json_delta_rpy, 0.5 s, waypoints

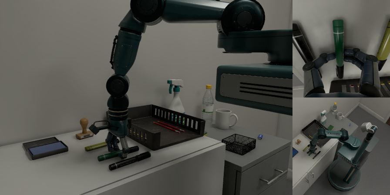R 442 264 800, 5 0 -100, 100 -3 5, 14, tips 0 -18 108, 10 11 109, -10 10 109. Camera -160 617 1119, 78 -60 -19, -61 -79 0

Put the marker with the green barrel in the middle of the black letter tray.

{"arm": {"position": {"x": -1.6, "y": 1.2, "z": 14.0}, "grip": 0.00, "thumb": {"thumb_x": 0.0, "thumb_y": 7.2, "thumb_z": -3.2}, "index": {"index_x": 0.0, "index_y": -5.2, "index_z": -2.4}, "middle": {"middle_x": 0.0, "middle_y": -4.2, "middle_z": -2.5}}}
